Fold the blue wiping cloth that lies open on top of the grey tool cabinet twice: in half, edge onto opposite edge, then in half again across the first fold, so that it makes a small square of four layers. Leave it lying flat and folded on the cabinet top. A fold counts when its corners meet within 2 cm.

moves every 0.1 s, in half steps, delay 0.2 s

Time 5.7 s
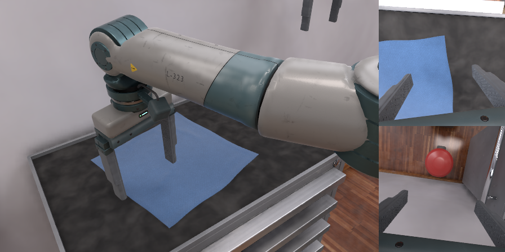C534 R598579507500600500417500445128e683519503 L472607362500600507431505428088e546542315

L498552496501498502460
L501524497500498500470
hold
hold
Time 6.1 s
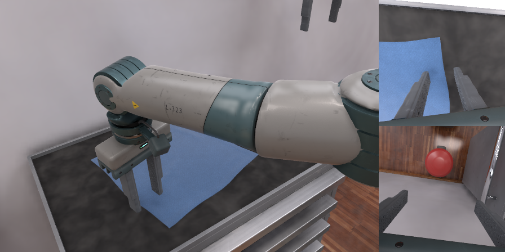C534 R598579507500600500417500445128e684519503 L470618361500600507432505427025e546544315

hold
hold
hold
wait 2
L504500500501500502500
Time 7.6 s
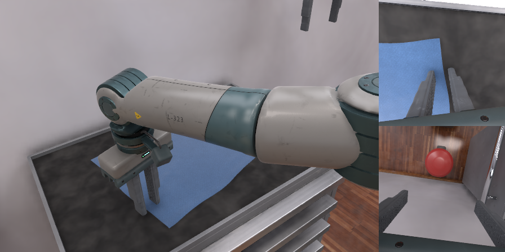C534 R598579507500600500417500445128e684519503 L470623361499600508432505427025e546545316

L504512498
L504510498
L504496498
hold
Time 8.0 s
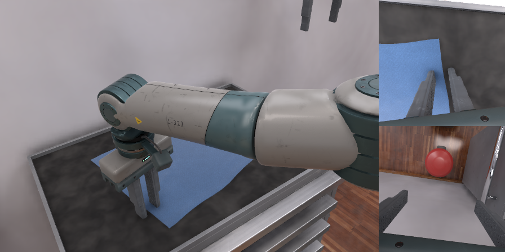C534 R598579507500600500417500445128e683519503 L470625361499600508432505427025e546546316

hold
hold
hold
hold
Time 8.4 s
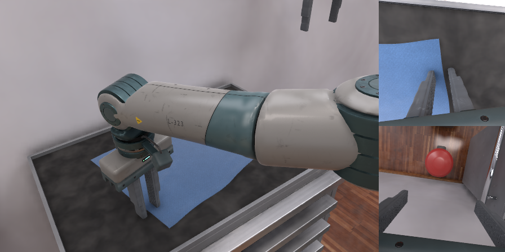C534 R598579507500600500417500445128e683519503 L470625361499600508432505427025e546546316

hold
L503498501
L503500501
L504502500
L504504500
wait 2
L506504504500500500490
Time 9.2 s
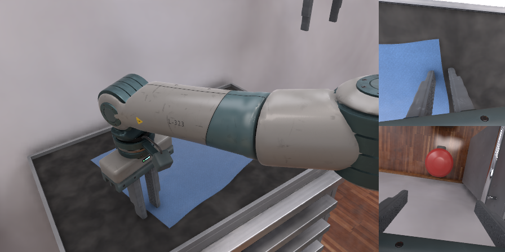C534 R598579507500600500417500445128e683519503 L470625361499600507432505427026e546546316

L510504507500500500483
L513502510
L513504510502500499495
L513504510
L510504509
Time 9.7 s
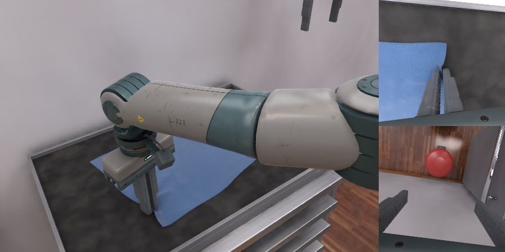C534 R598579507500600500417500445128e683519503 L471625362499600507432505427002e546546316

L510504507
L506500504
L509484505497500499500
L513464510496498500500
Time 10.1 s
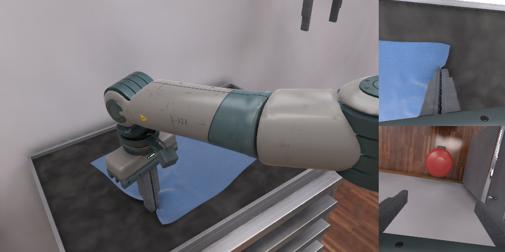C534 R598579507500600500417500445128e683519503 L472625363499600508432505427002e546546315

L524438520495496502500
L537418530491494504500
L547410538488492507500
L555412546486492508500
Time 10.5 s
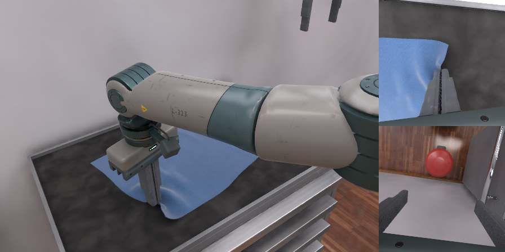C534 R598579507500600500417500445128e684519503 L474619366498600505433503426002e547544314

L560420552486490508500
L565428559485488506500
L568436562484484509500
L572444565482482510500
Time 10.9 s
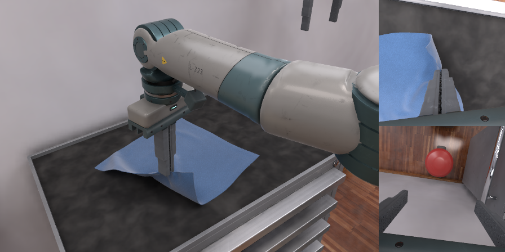C534 R598579507500600500417500445128e683519503 L483605374493600498437494423002e546542314

L577458567481482512500
L582472569482484510500e481496556
L589496564488492507500e485498546
L592514556493498503500
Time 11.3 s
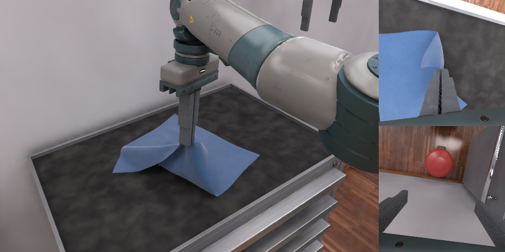C534 R598579507500600500417500445128e683519503 L494596385488598487446482418002e544541321

L595534548496502502500
L592540541
L567532528
L540516515
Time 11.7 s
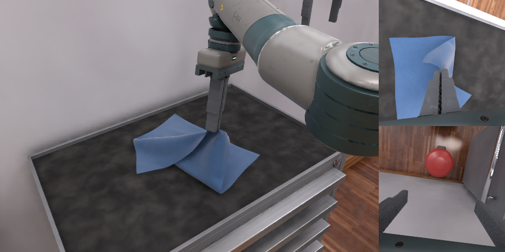C534 R598579507500600500417500445128e683519503 L509599394485597482448477418002e543542325

hold
hold
L504498498
hold
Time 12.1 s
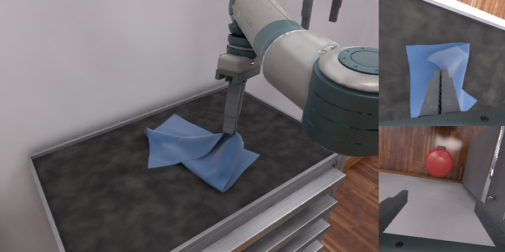C534 R598579507500600500417500445128e683519503 L515603397485597482448477418002e543543326

hold
hold
L525514507500502500500
L548530514
L563546520
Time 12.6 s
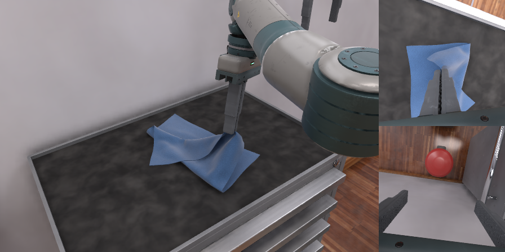C534 R598579507500600500417500445128e683519503 L516603397485597482447477418002e543543326

L565552524
L556552523500504500500
L543548523500506500500
L526534515
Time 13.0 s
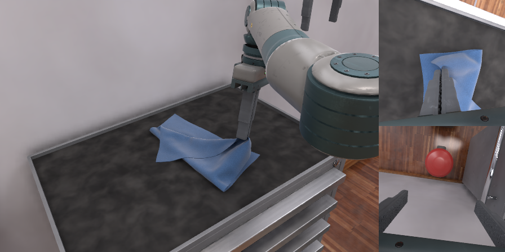C534 R598579507500600500417500445128e683519503 L525612401485597482446477419002e542546328

hold
L507504501
hold
hold
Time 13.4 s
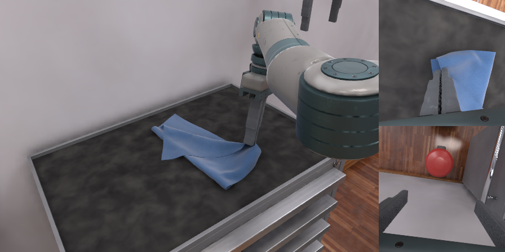C534 R598579507500600500417500445128e683519503 L528616403485597482445477420002e542547330

hold
L494500516500504500500
L485504531498508501500
L480508539498510501500e492504543
L479514537499512503500e493504540
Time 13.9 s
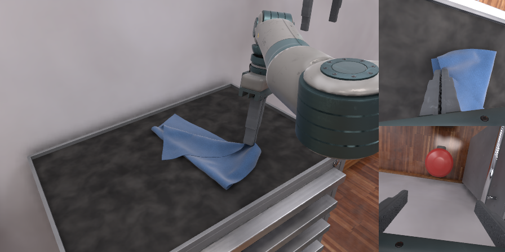C534 R598579507500600500417500445128e683519503 L527617405485597483443477421002e541548332

L483520531501512502500
L487522525501510502500
L493516514
L497508508500504500500
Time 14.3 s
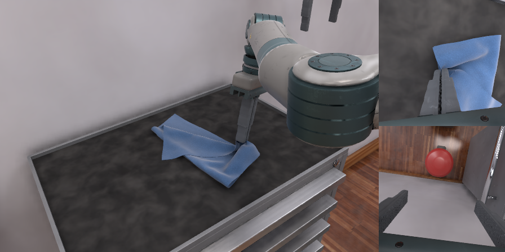C534 R598579507500600500417500445128e683519503 L524620411483597483438476425002e541549337

hold
hold
hold
hold
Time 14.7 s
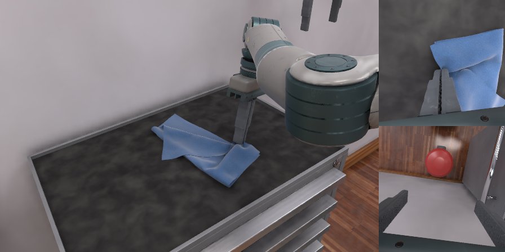C534 R598579507500600500417500445128e683519503 L523621412483597483437476426002e540549338

hold
hold
L504498498500500500516
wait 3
L503496501501500502512
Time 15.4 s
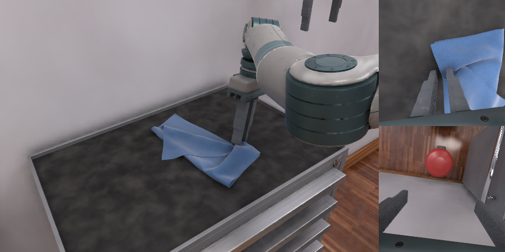C534 R598579507500600500417500445128e683519503 L523621412483597483437476426018e540549338

L510494507507504495500
L519492514516510486504
L526484519523516479500
L529474522526518475500
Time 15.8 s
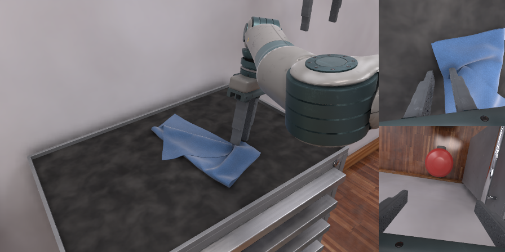C534 R598579507500600500417500445128e683519503 L524621413485598487435480427034e541549337

L516452512522510481500
L496428500515496489500
L464420483507476495500
L438424473505456496503
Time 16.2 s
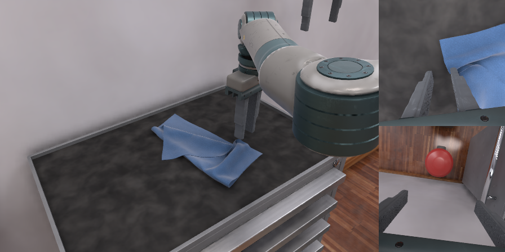C534 R598579507500600500417500445128e683519503 L526615415496600500429497429034e542547331

L418438466503446497500
L405452463504442498500
L398462462504444498500e498488505
L395470461504444498500e498490510
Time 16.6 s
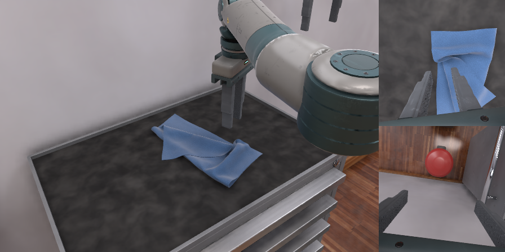C534 R598579507500600500417500445128e683519503 L514604410498600502451501413037e542544328

L394478461502444499500e495492519
L392484462502444499500e494492527
L394490463503440501500
L400494465504436500500
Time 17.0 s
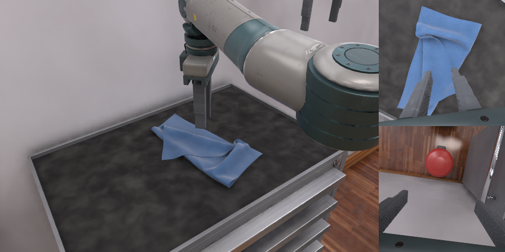C534 R598579507500600500417500445128e683519503 L496600404499600503481503402037e542542330

L417500471504434500500
L438506479504434500500
L463508486503450501500
L482504493501470502500
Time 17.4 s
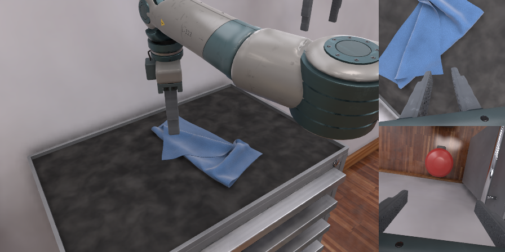C534 R598579507500600500417500445128e684519503 L481600399499600505519505402037e541542334

hold
hold
hold
L510536509500510500488
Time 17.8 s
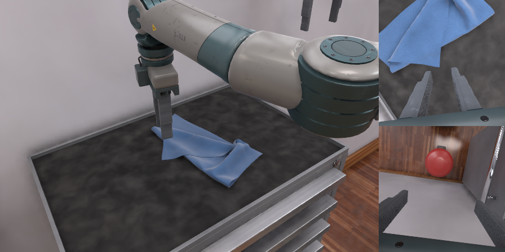C534 R598579507500600500417500445128e684519503 L478601398498600505531506405037e541542335

L516572517500518500500
L518596521500524500500
L515596520498526501500
L512584512500526500500
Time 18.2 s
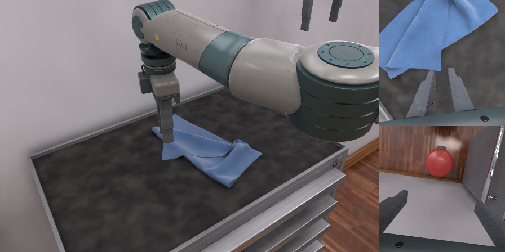C534 R598579507500600500417500445128e683519503 L479610400499600505524505403025e541546336

L510568507500524500500
L507542501500516500500
hold
hold
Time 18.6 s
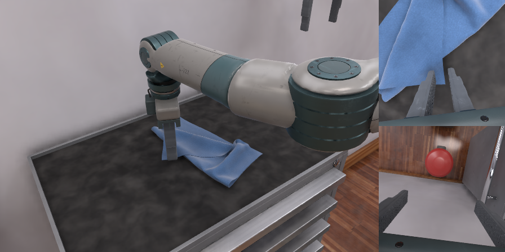C534 R598579507500600500417500445128e684519503 L481623402500600505510505401025e541550337

L503498501
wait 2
L504500498
L504504498
L504504498
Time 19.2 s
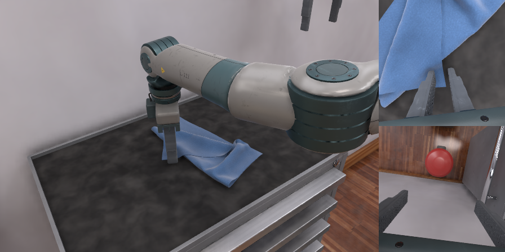C534 R598579507500600500417500445128e684519503 L481624402500600505509505401025e541551337

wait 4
L504502498
hold
hold
hold
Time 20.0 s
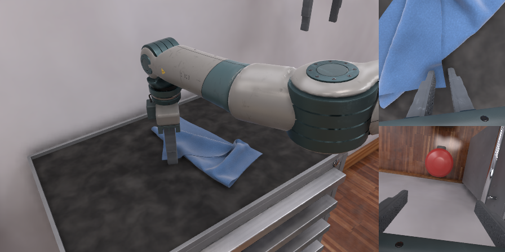C534 R598579507500600500417500445128e683519503 L481625402499600505509505401025e541551337

hold
L503502503500500500491
L503502507500500500484
L502502514
L502502514500500500495
L502502514
L502504510
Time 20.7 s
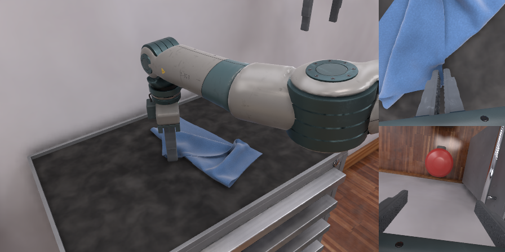C534 R598579507500600500417500445128e683519503 L480625403500600505509505401002e541551339

L503504507
L504500505
L502484505501504502500
L504462509499508503500
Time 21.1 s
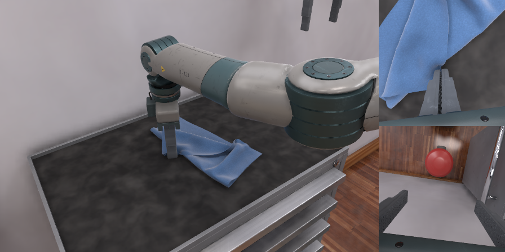C534 R598579507500600500417500445128e683519503 L480625405500600505510505401002e540551340

L505432522495514504500
L508410534490520507500
L509404546485528506500
L509406555482532508500
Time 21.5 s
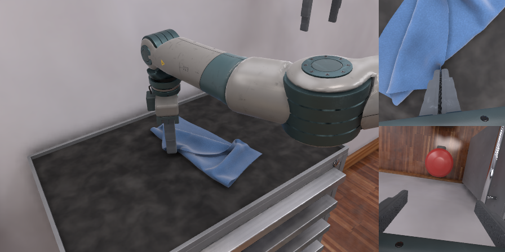C534 R598579507500600500417500445128e684519503 L480618407498600504504504400002e540549343

L507418560479536507500
L508432562479536507500
L508446562477536508500e504468605
L509460561475536509500e511474604
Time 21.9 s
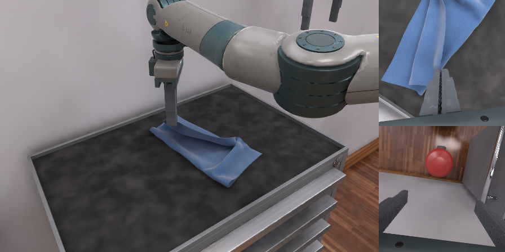C534 R598579507500600500417500445128e683519503 L481604417494600494486494401002e539543356

L508480564478538510500e511484600
L511502565482540508500e513496586
L510528568488542507500
L511540565493540505500
